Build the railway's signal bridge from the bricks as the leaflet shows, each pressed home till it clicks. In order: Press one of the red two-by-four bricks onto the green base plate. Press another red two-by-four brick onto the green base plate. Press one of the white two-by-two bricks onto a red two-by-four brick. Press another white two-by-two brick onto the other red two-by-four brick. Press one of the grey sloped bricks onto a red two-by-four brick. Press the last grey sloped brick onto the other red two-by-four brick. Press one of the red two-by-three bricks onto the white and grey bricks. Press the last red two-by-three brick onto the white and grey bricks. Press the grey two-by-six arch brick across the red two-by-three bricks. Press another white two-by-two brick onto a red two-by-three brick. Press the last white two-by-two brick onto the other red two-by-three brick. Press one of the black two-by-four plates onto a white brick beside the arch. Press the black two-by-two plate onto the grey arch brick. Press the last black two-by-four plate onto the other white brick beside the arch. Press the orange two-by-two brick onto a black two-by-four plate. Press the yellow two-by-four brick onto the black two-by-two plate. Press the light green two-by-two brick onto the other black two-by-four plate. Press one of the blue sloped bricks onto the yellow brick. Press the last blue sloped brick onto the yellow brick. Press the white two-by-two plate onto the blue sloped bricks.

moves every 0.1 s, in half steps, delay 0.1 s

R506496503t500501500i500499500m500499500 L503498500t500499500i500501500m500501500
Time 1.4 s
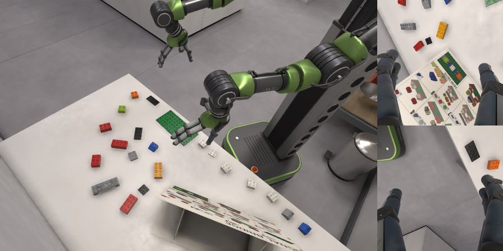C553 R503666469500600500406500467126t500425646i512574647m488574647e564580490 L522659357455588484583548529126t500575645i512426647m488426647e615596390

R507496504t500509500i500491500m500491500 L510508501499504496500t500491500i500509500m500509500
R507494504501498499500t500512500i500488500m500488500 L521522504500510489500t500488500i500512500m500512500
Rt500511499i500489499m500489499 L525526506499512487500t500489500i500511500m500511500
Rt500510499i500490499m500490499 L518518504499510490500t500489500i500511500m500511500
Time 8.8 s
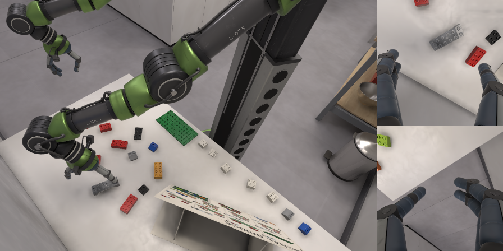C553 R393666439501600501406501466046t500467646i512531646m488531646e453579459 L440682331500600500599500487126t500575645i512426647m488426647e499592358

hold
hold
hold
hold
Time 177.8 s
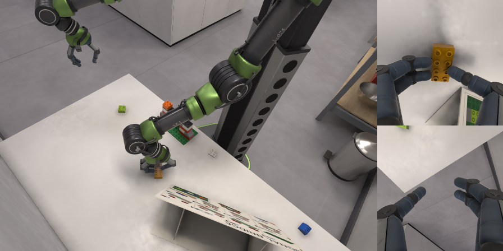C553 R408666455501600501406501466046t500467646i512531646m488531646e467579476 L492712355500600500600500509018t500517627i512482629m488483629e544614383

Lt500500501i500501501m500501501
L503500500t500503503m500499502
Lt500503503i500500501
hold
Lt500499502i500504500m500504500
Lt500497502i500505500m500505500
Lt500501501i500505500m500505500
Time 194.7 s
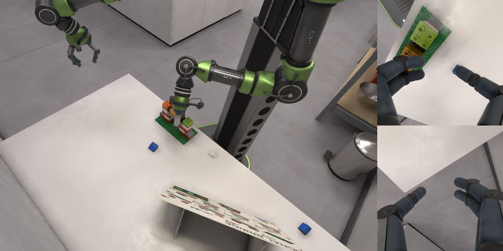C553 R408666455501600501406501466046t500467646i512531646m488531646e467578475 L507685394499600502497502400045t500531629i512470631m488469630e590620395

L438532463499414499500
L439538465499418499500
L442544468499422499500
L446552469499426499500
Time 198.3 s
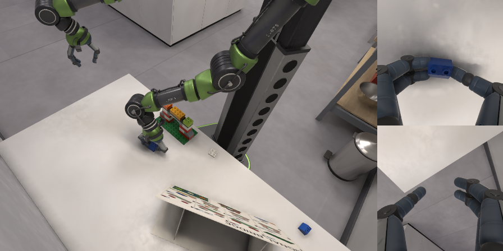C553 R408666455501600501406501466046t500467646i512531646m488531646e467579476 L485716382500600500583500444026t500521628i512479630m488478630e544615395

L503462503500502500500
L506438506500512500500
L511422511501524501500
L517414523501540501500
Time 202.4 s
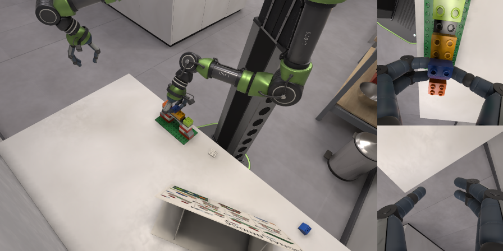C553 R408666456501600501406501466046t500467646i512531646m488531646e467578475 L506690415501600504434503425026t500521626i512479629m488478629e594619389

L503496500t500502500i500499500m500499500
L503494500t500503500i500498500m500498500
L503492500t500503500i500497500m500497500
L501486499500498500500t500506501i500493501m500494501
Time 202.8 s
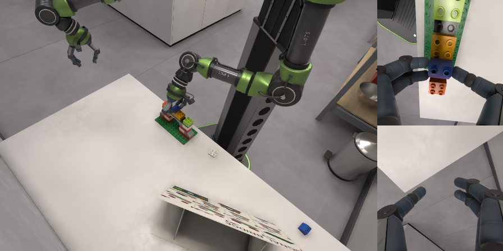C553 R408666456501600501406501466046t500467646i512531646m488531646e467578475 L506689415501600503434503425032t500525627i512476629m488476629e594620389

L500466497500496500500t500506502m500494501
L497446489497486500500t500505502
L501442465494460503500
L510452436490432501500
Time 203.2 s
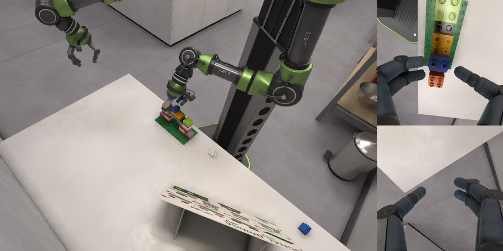C553 R408666456501600501406501466046t500467646i512531646m488531646e467578475 L506682413501600502441502420043t500530629i512470630m488470630e594619390

L528474415487414501500
L540492407484406501500
L549508402484404501500t500501500
L555518400486404500500
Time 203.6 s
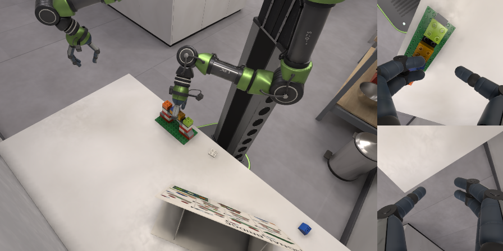C553 R408666455501600501406501466046t500467646i512531646m488531646e467578475 L511679398500600495490495401044t500531629i512470630m488470630e595619392

L559526398489408497500
L564530397490412496500
L568530398493416496500
L572530400496418496500
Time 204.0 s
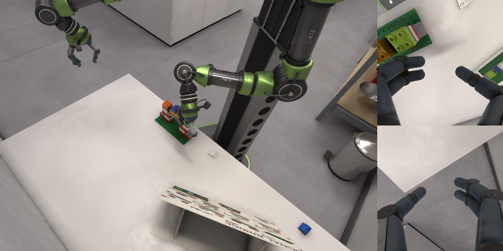C553 R408666455501600501406501466046t500467646i512531646m488531646e467578475 L521684380505600492542490410045t500532629i512470630m488470630e597619396

L579528404497422494500
L585526407497426494500
L590524409497430494500
L595522414499432493500
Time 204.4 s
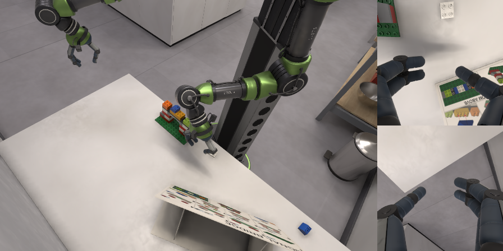C553 R408666455501600501406501466046t500467646i512531646m488531646e467578475 L535688363511599495577488437045t500532629i512470630m488470630e597619403

L598520419500434494500
L602518424500436494500
L605516429500438494500
L609516433500438494500
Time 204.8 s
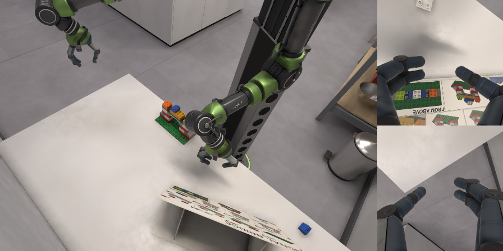C553 R408666455501600501406501466046t500467646i512531646m488531646e467578475 L552692350515599501595486470045t500532629i512470630m488470630e592619409

L612514439501438493500
L614514442500440494500
L616512446501440496500
L619514449501440499500
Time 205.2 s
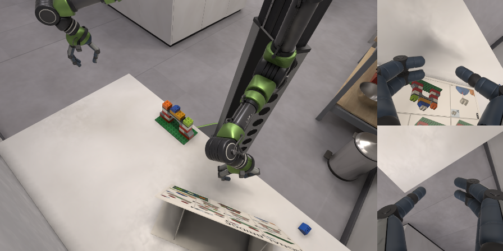C553 R408666455501600501406501466046t500467646i512531646m488531646e467578475 L571694340515598508599484506045t500532629i512470630m488470630e584620408

L622514449500440500500
L624516449500440500500
L627516449497442500500
L630518446494444503500
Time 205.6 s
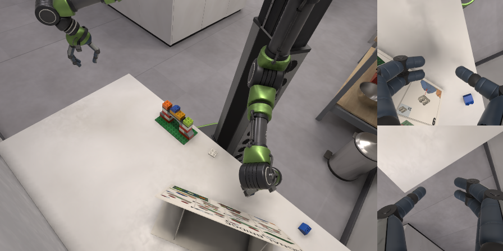C553 R408666455501600501406501466046t500467646i512531646m488531646e467578475 L592697331510599514590485541045t500532629i512470630m488470630e578621399

L634522442490448504500
L636526438489454506500
L634530431486472506500
L630534426484488504500
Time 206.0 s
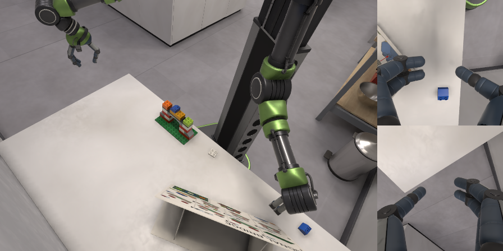C553 R408666455501600501406501466046t500467646i512531646m488531646e467578475 L614701320503599510576492564045t500532629i512470630m488470630e581620383

L613536424484500504500
L593536426486506503500
L562530438489506503500
L537522452492506500500
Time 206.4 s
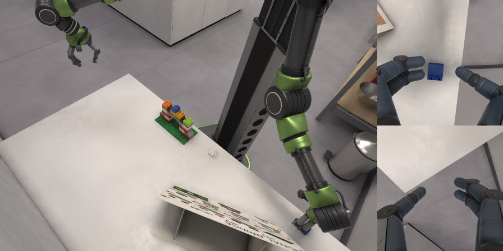C553 R408666455501600501406501466046t500467646i512531646m488531646e467578475 L631707307500600502577499564045t500532629i512470630m488470630e590616368

L514512472
hold
L501500499
hold
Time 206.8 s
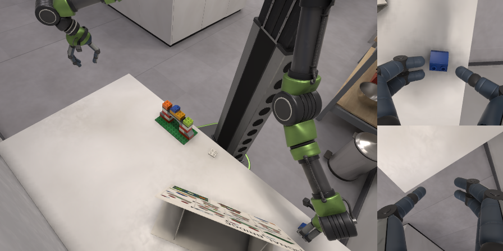C553 R408666455501600501406501466046t500467646i512531646m488531646e467578475 L633709303500600500578500563045t500532629i512470630m488470630e591614364

hold
L500520500
L499538499
L499540499500502500500
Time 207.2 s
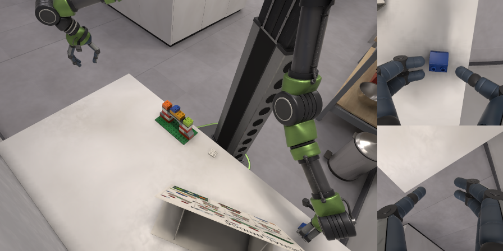C553 R408666455501600501406501466046t500467646i512531646m488531646e467578475 L633712303500600500578500563045t500532629i512470630m488470630e592613362

L500528500
L500514503
hold
hold
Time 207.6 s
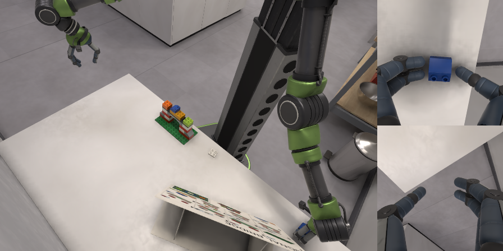C553 R408666455501600501406501466046t500467646i512531646m488531646e467578475 L632716303500600500578500562045t500532629i512470630m488470630e593612359

hold
hold
Lt500496500i500504500m500504500
Lt500488500i500512500m500511500
Lm500511500
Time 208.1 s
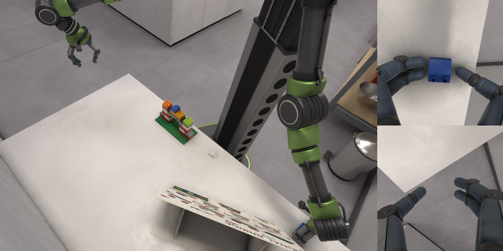C553 R408666455501600501406501466046t500467646i512531646m488531646e467578475 L632716303500600500578500562041t500530629i512472630m488472630e593612359

Lt500498500i500501500m500501500
Lt500495496i500504498m500504498
Lt500488493i500508496m500508496
L501500501t500486492i500511495m500511495
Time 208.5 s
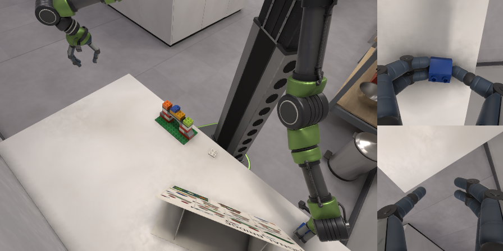C553 R408666455501600501406501466046t500467646i512531646m488531646e467578475 L632716303500600500578500562028t500523628i512478630m488477630e593612359

hold
Lt500487494i500512495m500512496
hold
hold
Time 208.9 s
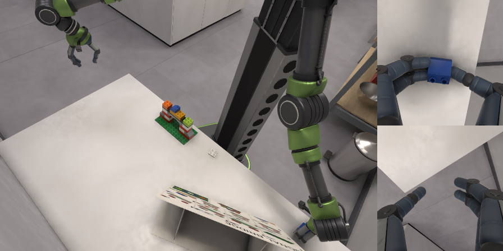C553 R408666455501600501406501466046t500467646i512531646m488531646e467578475 L632716303500600500578500562026t500521627i512478630m488478630e593611358

hold
L500482503
L494466506
L473448516504504499500
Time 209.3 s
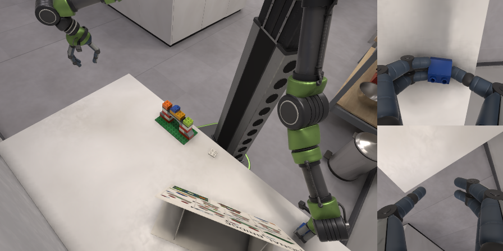C553 R408666455501600501406501466046t500467646i512531646m488531646e467578475 L632715303500600500578500562026t500521627i512479630m488478630e592613361

L446440528508510497500
L414438541514522494500
L391442550518532493500
L376448560521542490500
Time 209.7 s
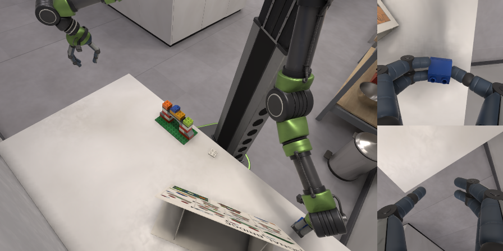C553 R408666455501600501406501466046t500467646i512531646m488531646e467578475 L622705308503600505583495556026t500521627i512479630m488478630e584618374

L371454564520546489500
L371458569518550487500
L373462571517550489500t500488495m500512495
L378464574513552490500
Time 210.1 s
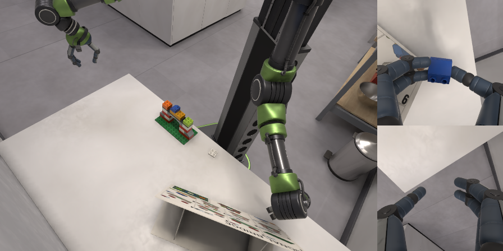C553 R408666455501600501406501466046t500467646i512531646m488531646e467578475 L600697319513598515594483530026t500521627i512479630m488478630e578621390

L381466574511554492500
L386468575507558493500
L388470575506558494500
L395472576504560496500
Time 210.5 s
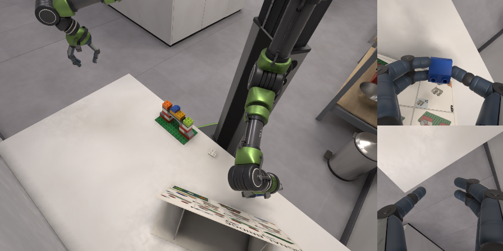C553 R408666455501600501406501466046t500467646i512531646m488531646e467578475 L580691331524596514597476497026t500522628i512479630m488479630e581621403

L400474575504562499500
L402474575503564503500
L404476576501564504500
L407478576503566506500
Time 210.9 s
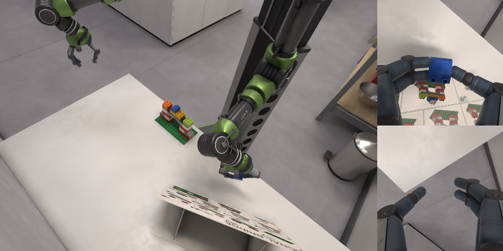C553 R408666455501600501406501466046t500467646i512531646m488531646e467578475 L562686343530595505589474462026t500522628i512479630m488479630e591620408

L410480576503568508500
L411480578504572510500
L414480581506574511500
L414482584507578513500
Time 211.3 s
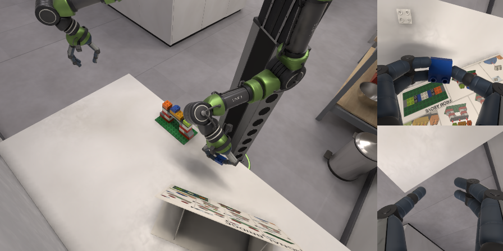C553 R408666455501600501406501466046t500467646i512531646m488531646e467578475 L546682356526596494567477429026t500522628i512479630m488479630e600618405

L415484585510582516500
L417486589513584516500
L418488591516588516500t500489495i500510496m500511495
L422492595518590513500
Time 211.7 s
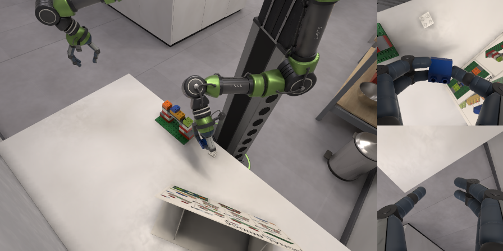C553 R408666455501600501406501466046t500467646i512531646m488531646e467578475 L531680371515598489527485405026t500522628i512479630m488479630e605617397

L425496598521592513500
L431500603523592508500
L438504608524590507500
L449510610521584504500
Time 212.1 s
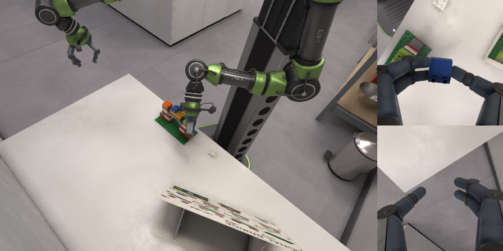C553 R408666455501600501406501466046t500467646i512531646m488531646e467578475 L519679388505600495474497403026t500522628i512479630m488479630e605617392

L461514610520574503500
L477516599513556501500
L490514581508540500500
L499510549504522501500
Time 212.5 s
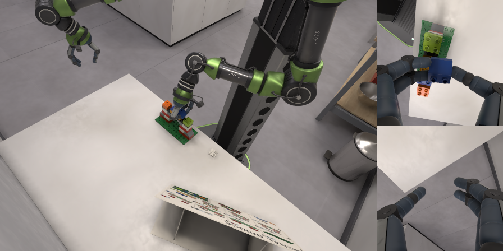C553 R408666455501600501406501466046t500467646i512531646m488531646e467578475 L512681405504600503438505422026t500522628i512479630m488479630e602618388

L501506524
hold
hold
L501500501
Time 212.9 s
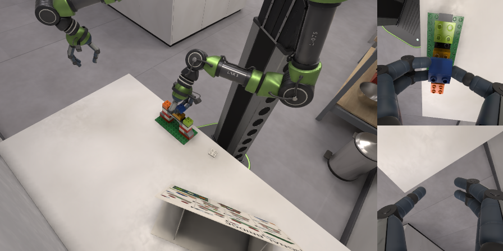C553 R408666455501600501406501466046t500467646i512531646m488531646e467578475 L512682410504600504433506426026t500522628i512479630m488479630e601618387

hold
L501504501
L501510501
L503518503
L501524501
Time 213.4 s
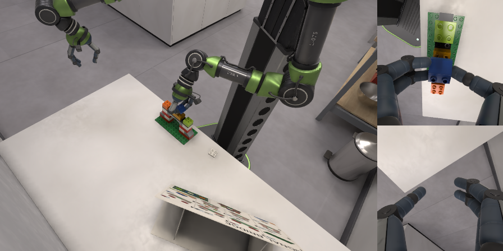C553 R408666456501600501406501466046t500467646i512531646m488531646e467578475 L512684410504600504433506426026t500522628i512479630m488479630e601618387

L501524501
L500520503499500501500
L500516503
L501512501
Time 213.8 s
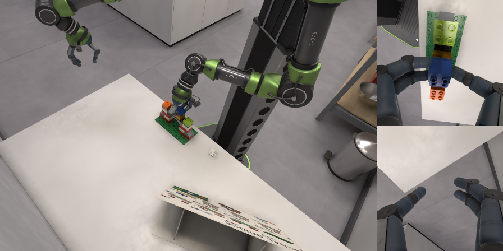C553 R408666455501600501406501466046t500467646i512531646m488531646e467578475 L512688410503600504433505426026t500522628i512479630m488479630e600618387

hold
hold
L503504500t500489496i500511495m500511494
hold
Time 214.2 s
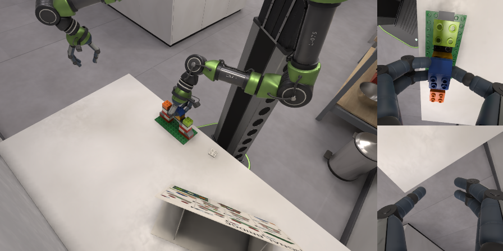C553 R408666456501600501406501466046t500467646i512531646m488531646e467578475 L512688411503600504433505426026t500522628i512479630m488479630e600618387

hold
L501500501
L500498500
L500496500501500499500
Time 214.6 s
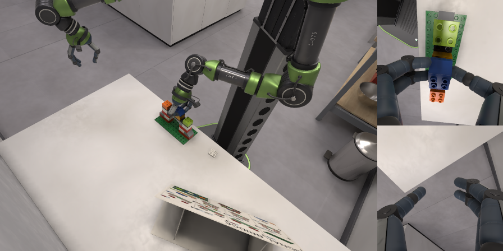C553 R408666455501600501406501466046t500467646i512531646m488531646e467578475 L512688411503600503433505426026t500522628i512479630m488479629e600618387

hold
hold
L500500500
L501504501
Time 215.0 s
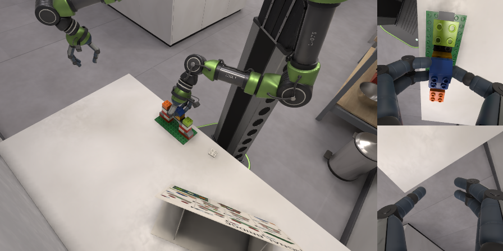C553 R408666455501600501406501466046t500467646i512531646m488531646e467578475 L511688410503600504433505426026t500523629i512480629m488479629e600618388

L503506500
L503506500
hold
hold
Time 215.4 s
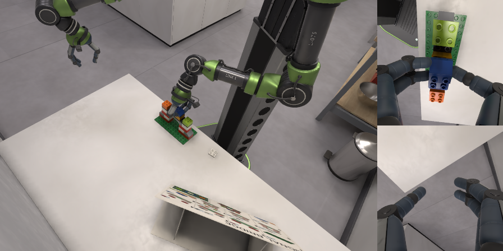C553 R408666456501600501406501466046t500467646i512531646m488531646e467578475 L511689410503600504433505426026t500522629i512480629m488479629e600618388

hold
L501510501497502503500
L501518501494502506500
L501522501
L501524501
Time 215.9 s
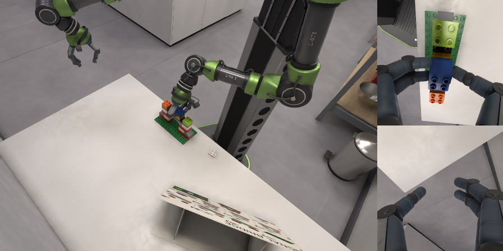C553 R408666456501600501406501466046t500467646i512531646m488531646e467578475 L511689410501600502432502427026t500522628i512479629m488479628e600618387

hold
L501520501499500499500t500486493i500510497m500510498
hold
hold
